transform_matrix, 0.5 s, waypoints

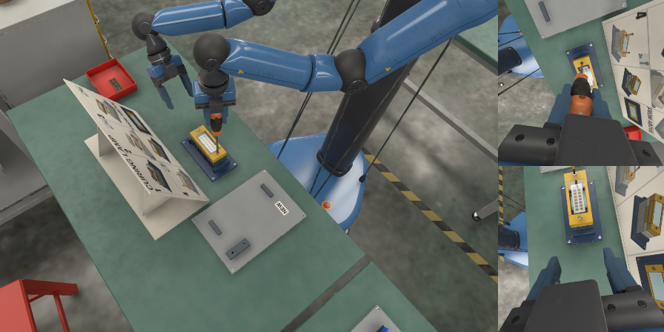R 512 -296 952, 0 57 -82, 100 0 0, 68. L 524 -100 1075, -1 0 -100, 86 -51 -1, 31. Base. Camera 844 347 1824, -35 -34 -88, -76 65 5
right matrix: 0.001 1.000 0.002 0.512 0.820 -0.002 0.573 -0.296 0.573 0.001 -0.820 0.952; gripper: 0.068
left matrix: 0.513 0.858 -0.011 0.524 0.858 -0.513 0.002 -0.100 -0.003 -0.010 -1.000 1.075; gripper: 0.031
base: 0.000 0.000 0.000

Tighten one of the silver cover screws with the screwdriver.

right matrix: 0.003 1.000 0.002 0.513 0.821 -0.003 0.571 -0.296 0.571 0.000 -0.821 0.952
left matrix: 0.644 0.765 -0.004 0.522 0.765 -0.644 -0.003 -0.098 -0.005 -0.001 -1.000 1.073; gripper: 0.000
base: 0.000 -0.001 -0.001
